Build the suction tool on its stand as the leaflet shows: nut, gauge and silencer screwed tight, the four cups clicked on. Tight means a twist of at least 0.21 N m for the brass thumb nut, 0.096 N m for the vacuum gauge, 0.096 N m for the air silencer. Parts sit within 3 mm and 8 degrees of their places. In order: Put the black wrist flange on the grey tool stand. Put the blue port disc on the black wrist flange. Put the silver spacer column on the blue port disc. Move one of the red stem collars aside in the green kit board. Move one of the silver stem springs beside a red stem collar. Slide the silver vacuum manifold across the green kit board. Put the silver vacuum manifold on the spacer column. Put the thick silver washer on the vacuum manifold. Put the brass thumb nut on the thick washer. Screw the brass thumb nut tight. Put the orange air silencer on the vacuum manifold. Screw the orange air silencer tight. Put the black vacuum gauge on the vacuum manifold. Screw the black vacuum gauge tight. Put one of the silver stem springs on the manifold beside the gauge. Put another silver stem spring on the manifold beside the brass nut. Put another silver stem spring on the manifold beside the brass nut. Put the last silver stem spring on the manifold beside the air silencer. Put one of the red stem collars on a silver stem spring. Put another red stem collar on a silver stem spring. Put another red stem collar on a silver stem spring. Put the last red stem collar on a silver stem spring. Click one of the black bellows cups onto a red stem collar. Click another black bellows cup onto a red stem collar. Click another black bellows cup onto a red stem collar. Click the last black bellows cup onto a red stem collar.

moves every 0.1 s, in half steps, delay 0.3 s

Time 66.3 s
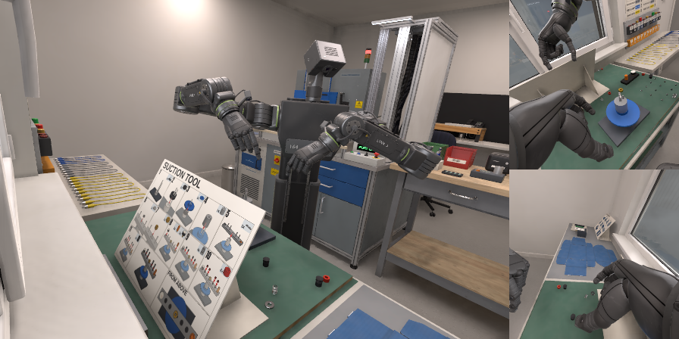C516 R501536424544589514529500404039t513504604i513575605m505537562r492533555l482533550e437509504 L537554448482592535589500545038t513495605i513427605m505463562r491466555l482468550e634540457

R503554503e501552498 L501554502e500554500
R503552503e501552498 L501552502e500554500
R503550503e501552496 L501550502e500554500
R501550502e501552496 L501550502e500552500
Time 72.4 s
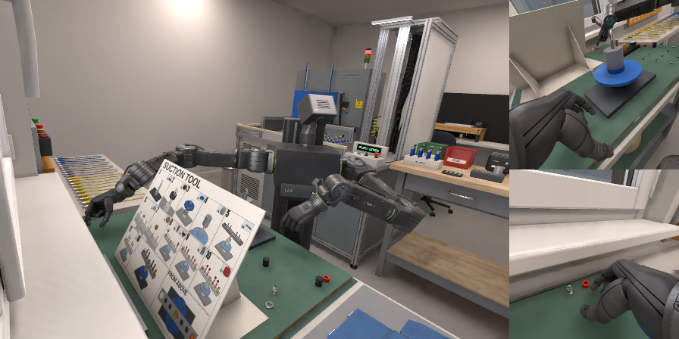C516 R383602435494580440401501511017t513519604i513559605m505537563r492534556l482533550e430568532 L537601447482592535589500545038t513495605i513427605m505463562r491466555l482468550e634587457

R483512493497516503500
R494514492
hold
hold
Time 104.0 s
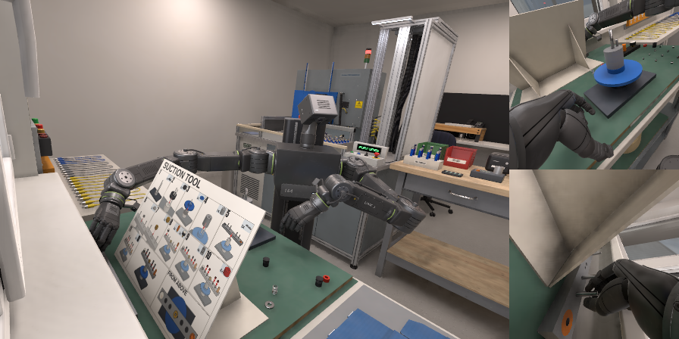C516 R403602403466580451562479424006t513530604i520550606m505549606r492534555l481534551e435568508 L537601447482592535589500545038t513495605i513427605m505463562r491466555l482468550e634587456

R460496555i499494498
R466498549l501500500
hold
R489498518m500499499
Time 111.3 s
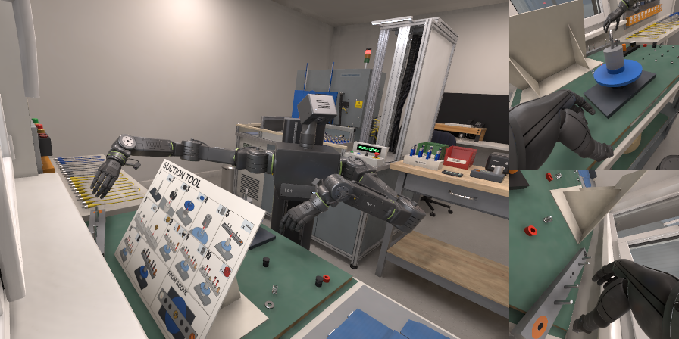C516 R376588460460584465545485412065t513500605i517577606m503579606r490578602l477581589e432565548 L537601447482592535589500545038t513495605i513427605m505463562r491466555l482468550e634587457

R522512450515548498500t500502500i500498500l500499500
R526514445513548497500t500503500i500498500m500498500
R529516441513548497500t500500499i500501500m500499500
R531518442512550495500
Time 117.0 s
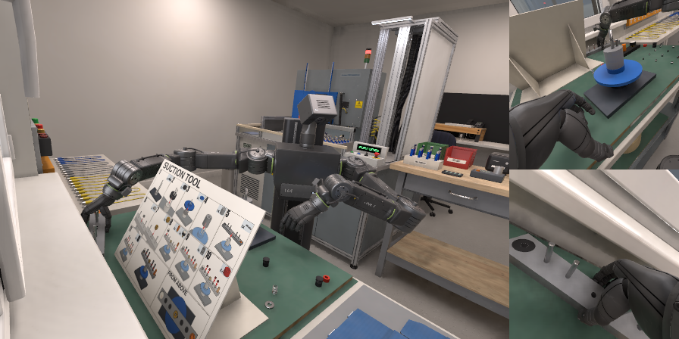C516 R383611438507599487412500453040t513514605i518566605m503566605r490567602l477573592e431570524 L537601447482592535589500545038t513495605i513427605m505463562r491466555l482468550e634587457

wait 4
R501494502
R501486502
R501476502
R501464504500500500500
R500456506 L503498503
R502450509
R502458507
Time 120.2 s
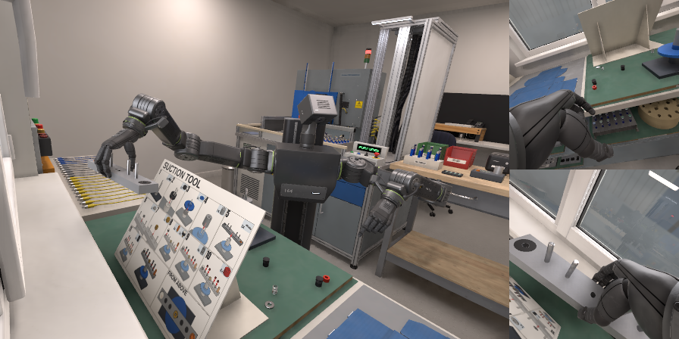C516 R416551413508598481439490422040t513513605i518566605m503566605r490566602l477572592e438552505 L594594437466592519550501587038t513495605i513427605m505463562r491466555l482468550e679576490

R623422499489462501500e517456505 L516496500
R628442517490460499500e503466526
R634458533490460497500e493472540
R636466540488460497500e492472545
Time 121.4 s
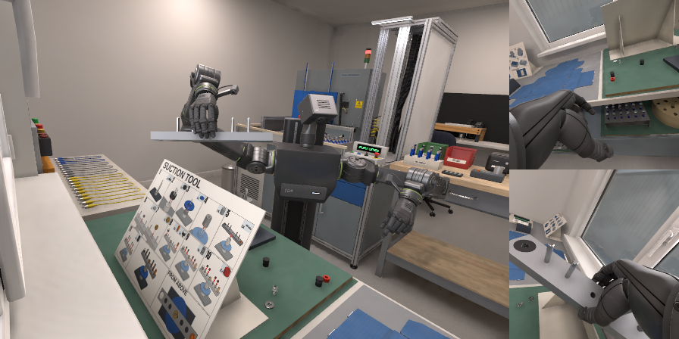C516 R477524417523594474496474403040t513513605i518565605m503566605r490566602l477572592e444533508 L606592435465592515539500592038t513495605i513427605m505463562r491466555l482468550e684572500

R628524556505458505500e512492487
R618546560512458510500e510494486
R606568560517462513500e509498482
R596584560520464516500e510500478
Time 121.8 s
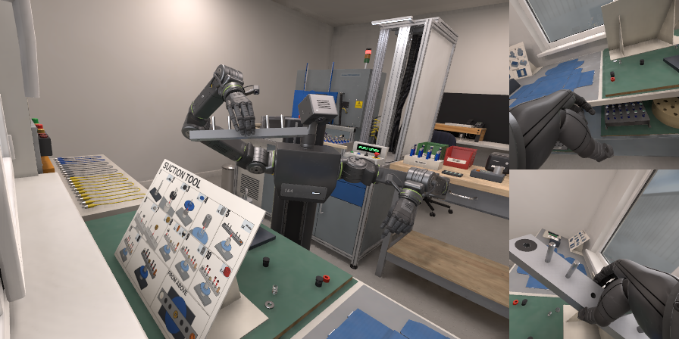C516 R500522424528593477519471406040t513513605i516565605m504565605r490565602l477572592e445531506 L607592435465592515539500592038t513495605i513427605m505463562r491466555l482468550e684572500

R589592560522466518500e513500475
R587594561523466521500e519498470
R584590563522466518500e524494467
R577582559520470518500
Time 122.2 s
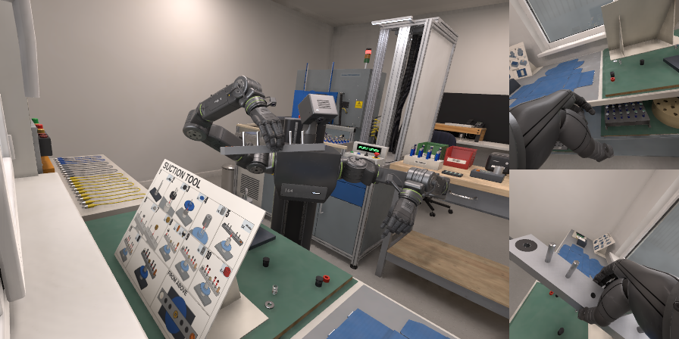C516 R517534433524597491541482410040t513513605i516565605m504565605r490565602l477572592e447530504 L607592435464592515539500592038t513495605i513427605m505463562r491466555l482468550e684572500

R555556542515478512500
R529528524
hold
hold
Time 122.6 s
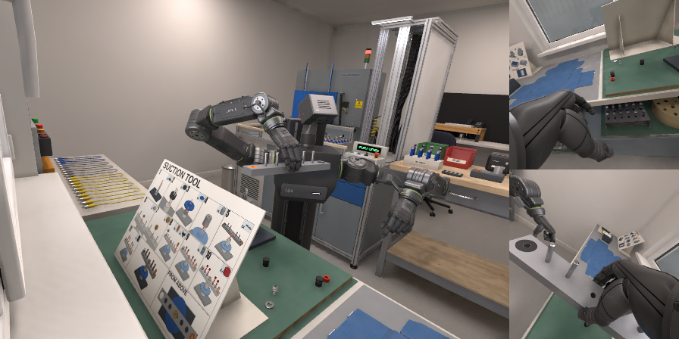C516 R530549443513599506557497418040t513513605i516565605m504566605r490565602l477572592e450530499 L607592435464592515539500592038t513495605i513427605m505463562r491466555l482468550e684572500

hold
hold
hold
hold
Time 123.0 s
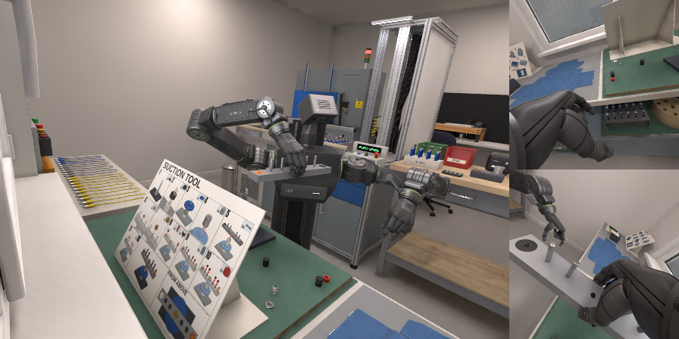C516 R533552445511599509560501420040t513513605i516565605m504566605r490565602l477572592e452529497 L607592436464592515539500592038t513495605i513427605m505463562r491466555l482468550e684572500

R497496503 L498498501
hold
hold
hold
hold
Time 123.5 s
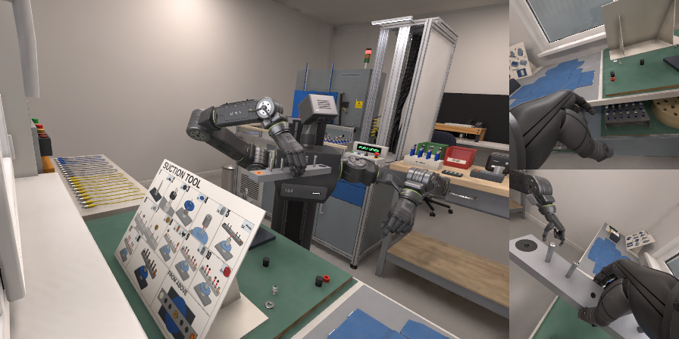C516 R533552445511599509560501420040t513513605i516565605m504566605r490565602l477572592e452529497 L607592435464592515539500592038t513495605i513427605m505463562r491466555l482468550e684572500

B500501497
B501502490
B501504478
L499500502 B502507466
B503510455
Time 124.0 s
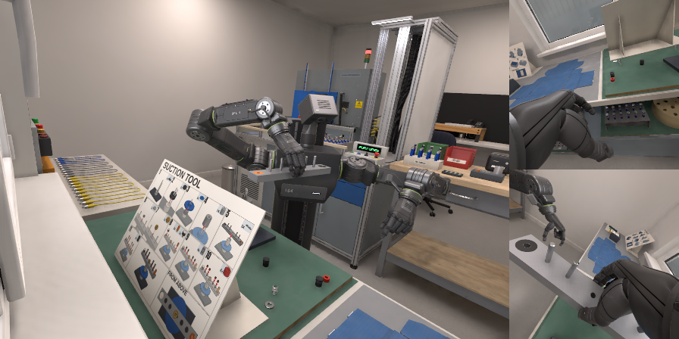C516 R532552445511599509560501420040t513513605i516565605m504566605r490565602l477572592e451530497 L606592435465592515540500592038t513495605i513427605m505463562r491466555l482468550e684572500

B504512445
B504514436
B505515429
B505516424
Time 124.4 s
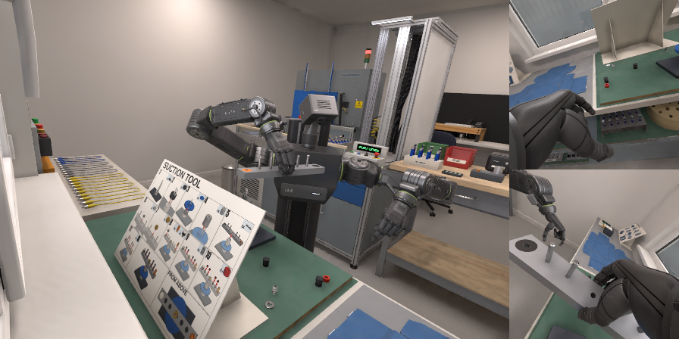C516 R526552447512599508552501415040t513513605i516565605m504566605r490565602l477572592e450530506 L598592431466592518548500588038t513495605i513427605m505463562r491466555l482468550e682572488

B506516420
B506517418
B506517418
B505517420
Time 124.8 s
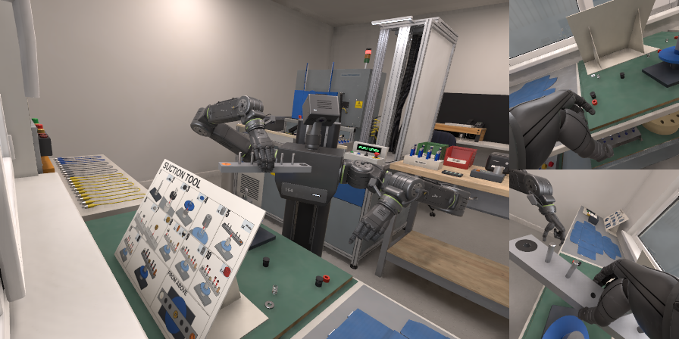C516 R510552455514599505532501405040t513513605i516565605m504566605r490565602l477572592e450530527 L578592422471592526566500575038t513495605i513427605m505463562r491466555l482468550e673572462

B505516424
B505515430
B505513437
B504512445
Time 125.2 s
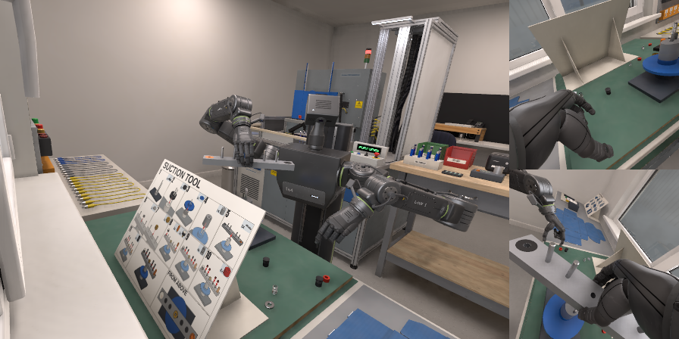C516 R498552464515599502512501401040t513513605i516565605m504566605r490565602l477572592e455530550 L557592419477592531580500559038t513495605i513427605m505463562r491466555l482468550e657572435

B503510455
Rt501540484i501476494m499487496 B502507467
B501504479
B500502490
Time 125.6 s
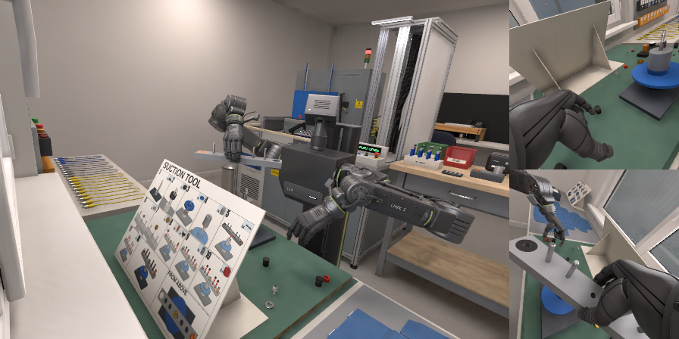C516 R488552476515599499491501400040t513513605i516565605m504566605r490565602l477572592e462530568 L537592419484592535591500542038t513495605i513427605m505463562r491466555l482468550e639572417

hold
hold
L501498502
hold
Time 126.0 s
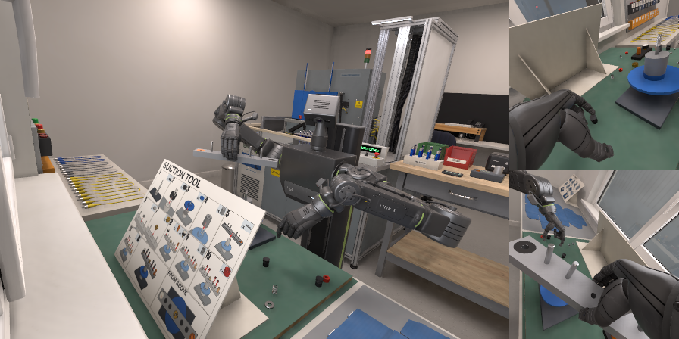C516 R486552480515599498486501401040t511513605i517565605m503566605r490566602l477572592e466530574 L532592421486592536593500537038t513495605i513427605m505463562r491466555l482468550e632572411

hold
R512506487500514500500
R521516468500530500500
R529524454500542500500t504540484
R531528448499548502500
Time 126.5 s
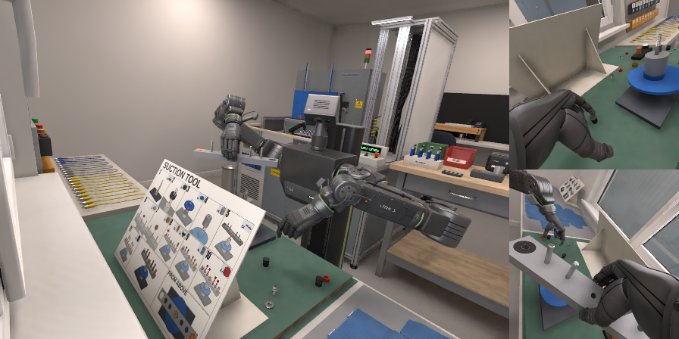C516 R486552480515599499486501401040t511513605i517565605m503566605r490566602l477572592e466530574 L532592421486592536593500537038t513495605i513427605m505463562r491466555l482468550e632572411

R529528446499550502500
R528528445498550501500e535450433
R528528445498550501500e541450428
R529528446498548501500e544452423
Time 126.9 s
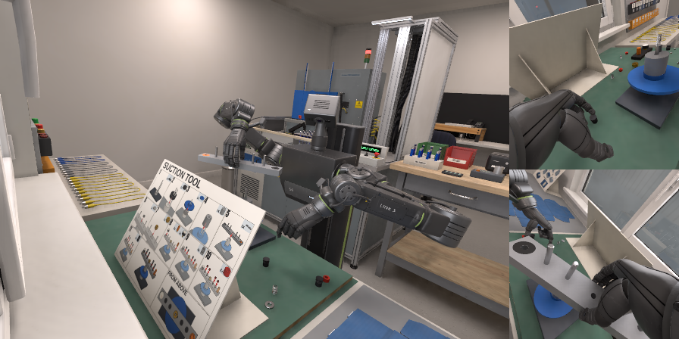C516 R490557472514599496464501407040t511513604i517565605m503566605r490566602l477572592e468525568 L532592421486592536593500537038t513495605i513427605m505463562r491466555l482468550e632572411

R528528452498546501500e544460425
R526528459500540500500e540468430
R518526474500528500500t505540484
R510524488500516500500
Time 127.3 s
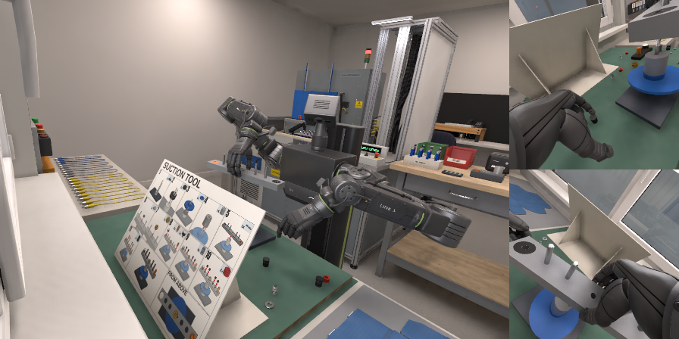C516 R494562463512599492440501420040t511513604i517565605m503566605r490566602l477572592e474517557 L532592421486592536593500537038t513495605i513427605m505463562r491466555l482468550e632572411

R504514499
hold
R501498504
hold
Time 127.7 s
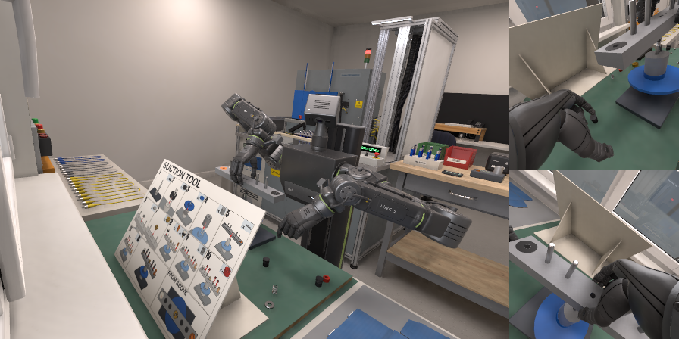C516 R497567458511599491428501430040t513513605i517565605m503565605r490565602l477572592e479513548 L532592420486592536593500537038t513495605i513427605m505463562r491466555l482468550e632572411

hold
R501500504496498499500
R503504505493496496500
R503506505
R501506504
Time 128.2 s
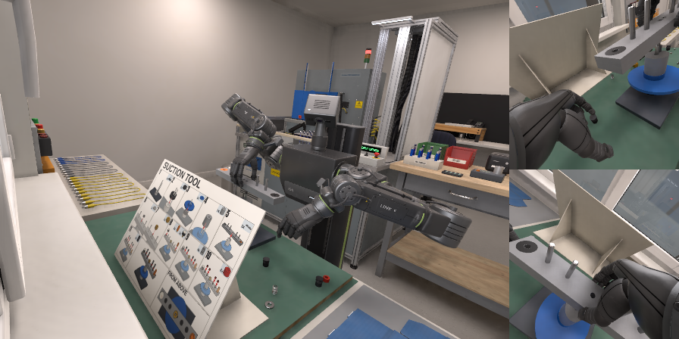C516 R497568458510599490428501431040t513513605i517565605m503565605r490565602l477572592e479513547 L532592421486592536593500537038t513495605i513427605m505463562r491466555l482468550e632572411

R501504504
R501504504
R501504502
R501502502
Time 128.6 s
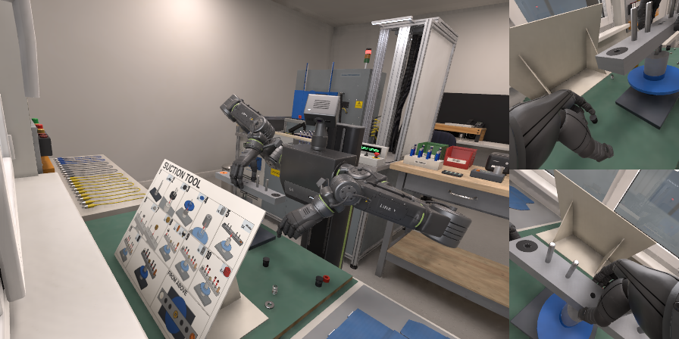C516 R498570458512598487429500430040t513513605i517565605m503565605r490565602l477572592e478514548 L532592421486592536593500537038t513495605i513427605m505463562r491466555l482468550e632572411

hold
hold
hold
R501508504
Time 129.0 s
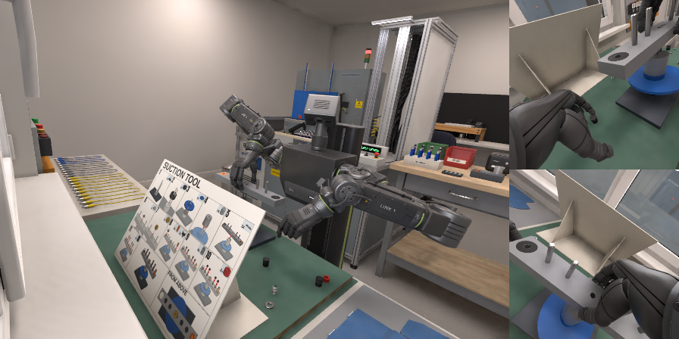C516 R498571458512598488429500430040t513513605i517565605m503565605r490565602l477572592e477515548 L532592421486592536593500537038t513495605i513427605m505463562r491466555l482468550e632572411

R501518504
R501524504
R501520504
R501516504
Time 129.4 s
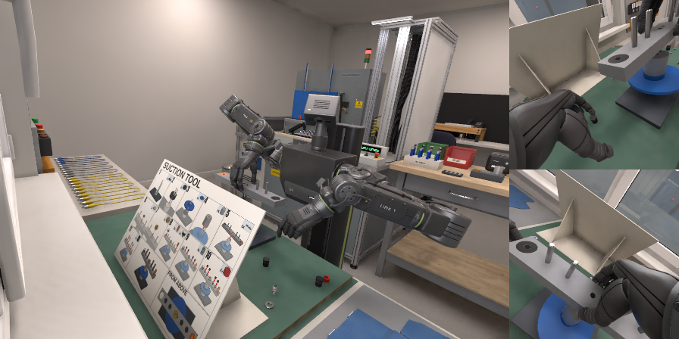C516 R498572458512598488429500430040t513513605i517565605m503565605r490565602l477572592e477515548 L532592421486592536593500537038t513495605i513427605m505463562r491466555l482468550e632572411

R501512504
R501510502
R501510502e502500492
R501510502e502500492
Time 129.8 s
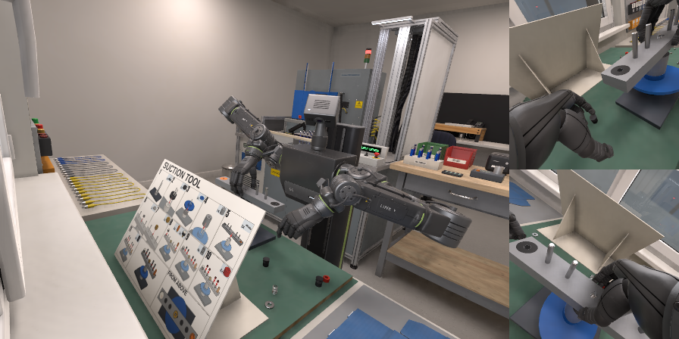C516 R498576458512598488429500430040t513513605i517565605m503565605r490565602l477572592e476516547 L532592421486592536593500537038t513495605i513427605m505463562r491466555l482468550e632572411

R501508502e502500494
R501504502e499502496
Re499502496
hold
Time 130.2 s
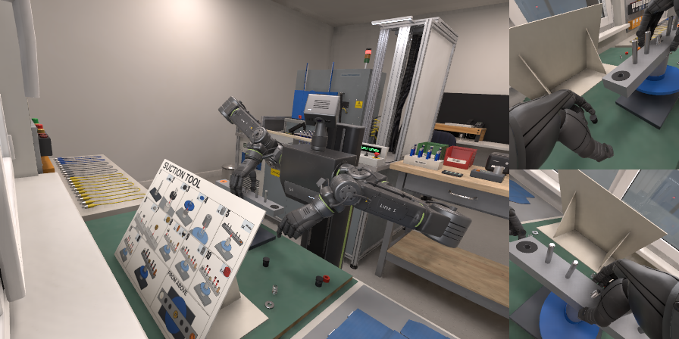C516 R498579458512598488429500430040t513513605i517565605m503565605r490565602l477572592e476516546 L532592421486592536593500537038t513495605i513427605m505463562r491466555l482468550e632572411

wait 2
R501500502t501522495i501488498m501493498r500497499
Rt499500500i500499500m500499500r500499500
Rt500499500i500501500m500501500r500501500l500501500
Rt500499500i500502500m500502500r500502500l501500500
Rt500499500i500502500m500502500r500503500l500501500
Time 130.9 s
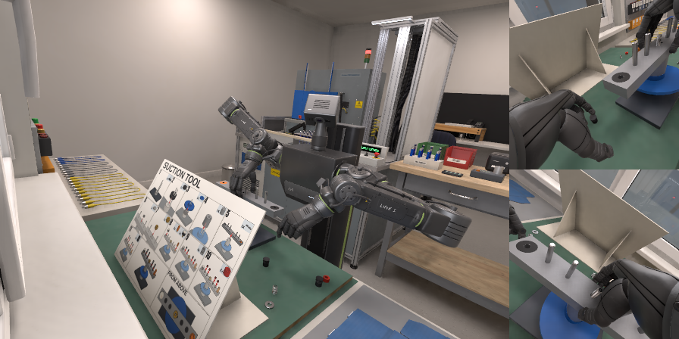C516 R498580458512598487429500430041t513512605i517566605m503566605r490565602l477572592e476516545 L532592421486592536593500537038t513495605i513427605m505463562r491466555l482468550e632572411

Rt500498500i500503500m500503500r500503500l500502500
Rt500492500i500508500m500508500r500508500l499508498
Rt500493500l499508497
Rt500496500i501504500m500504500r500504500
Ri501499500m501500500l500502499
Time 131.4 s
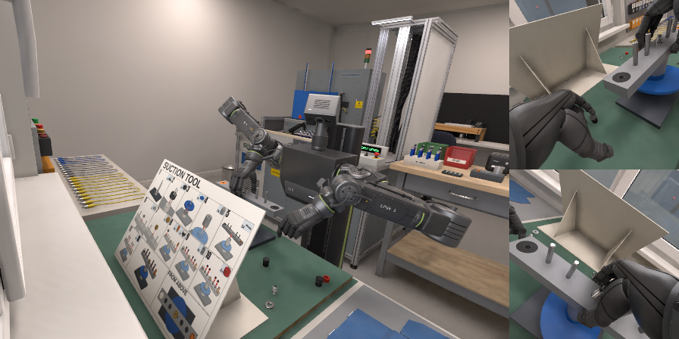C516 R498580458512598487429500430046t512510605i517569606m503568605r490568602l478573592e476516545 L532592421486592536593500537038t513495605i513427605m505463562r491466555l482468550e632572411

Rt500501500m500499500
Rl500499501
Rl499499501
Rt500501500l499498501
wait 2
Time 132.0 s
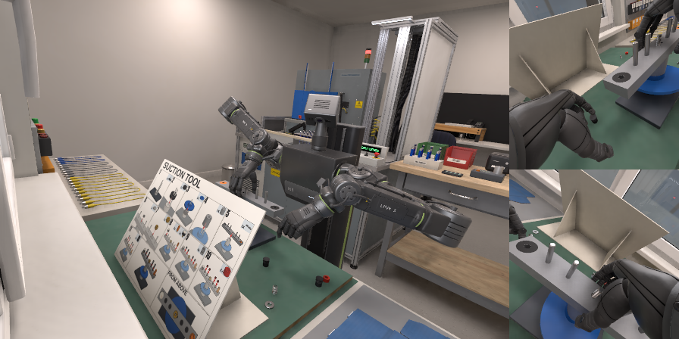C516 R498580458512598488429500430057t512504605i518574606m503574605r490574602l477578591e476516545 L532592421486592536593500537038t513495605i513427605m505463562r491466555l482468550e632572411

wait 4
R499476504
R499452504
R499434504
R499430504500498500500e511484520
R490434506500490500500e503494526
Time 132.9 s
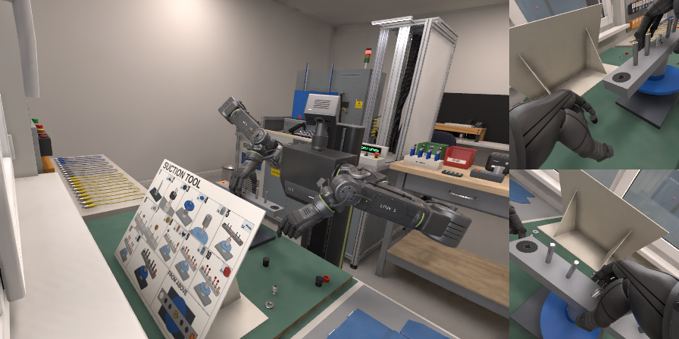C516 R498579458512598488429500430056t512505605i518574606m503574605r490574602l477576592e476516546 L532592421486592536593500537038t513495605i513427605m505463562r491466555l482468550e632572411

R481438507500480500500
R468446512500468500500
R458454515500458500500
R452460518498452499500
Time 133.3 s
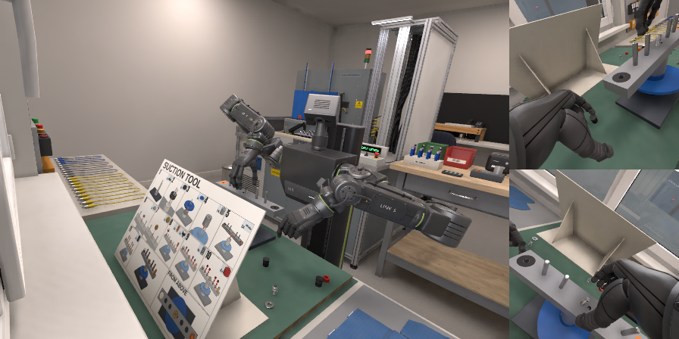C516 R497569458513598488430500429056t512505605i518574606m503574605r490574602l477576592e477514549 L532592421486592536593500537038t513495605i513427605m505463562r491466555l482468550e632572411

R450464517498450499500
R450464517500450500500
R450464517500450500500
R452464516500452500500e476536512
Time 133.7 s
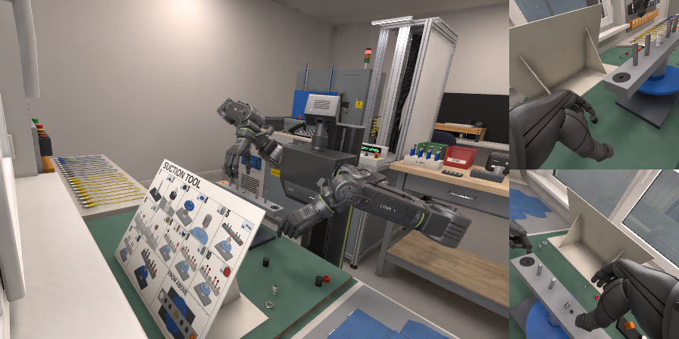C516 R493561460514599491443500418056t512505605i518574606m503574605r490574602l477576592e472519556 L532592421486592536593500537038t513495605i513427605m505463562r491466555l482468550e632572411

R456468515498454499500e479530507
R468476512498468499500
hold
hold
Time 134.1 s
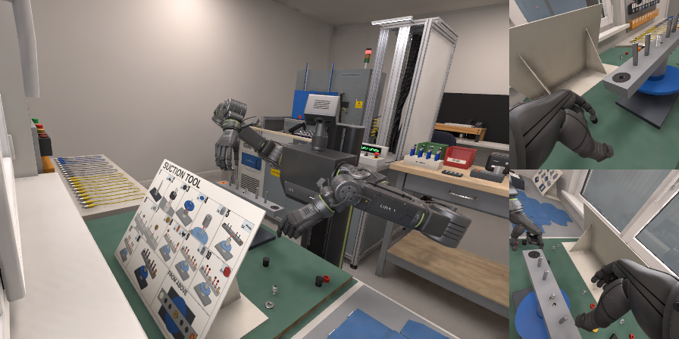C516 R483555462517598495472500404056t512505605i518574606m503574605r490574602l477576592e467526559 L532592421486592536593500537038t513495605i513427605m505463562r491466555l482468550e632572411

hold
hold
hold
R501494502 L499494502
